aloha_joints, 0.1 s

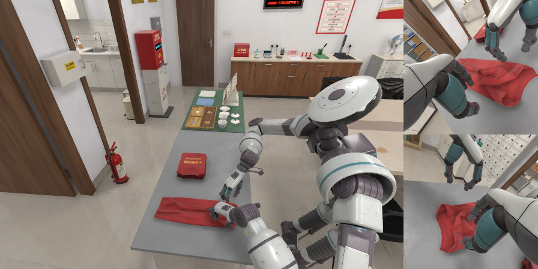R joints 75 49 -72 138 -147 67 -134, 507 -11 106, 6 8 -99, 75 65 10, 44, tips 21 26 153, 30 90 154, 6 90 155. L joints 45 56 -32 136 46 -64 21, 553 157 117, 10 -8 -99, -80 59 -13, 45, tips 21 -25 153, 30 -91 155, 6 -91 155. Torso joints 452. Base. Camera 543 809 1075, 13 -82 -55, -99 -14 -2
[0.780, 0.986, -0.557, 2.370, 0.797, -1.120, 0.371, 0.38, 0.021, -0.025, 0.153, 0.030, -0.091, 0.155, 0.006, -0.091, 0.155, 1.306, 0.858, -1.254, 2.414, -2.562, 1.165, -2.342, 0.37, 0.021, 0.026, 0.153, 0.030, 0.090, 0.154, 0.006, 0.090, 0.155, 0.452, 0.000, 0.000, 0.000]

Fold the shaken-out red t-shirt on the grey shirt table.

[0.698, 0.934, -0.576, 2.439, 0.604, -1.173, 0.508, 0.38, 0.021, -0.025, 0.153, 0.030, -0.090, 0.154, 0.006, -0.091, 0.155, 1.256, 0.888, -1.260, 2.432, -2.628, 1.133, -2.316, 0.38, 0.022, 0.025, 0.153, 0.030, 0.091, 0.154, 0.006, 0.091, 0.155, 0.452, 0.000, 0.000, 0.000]
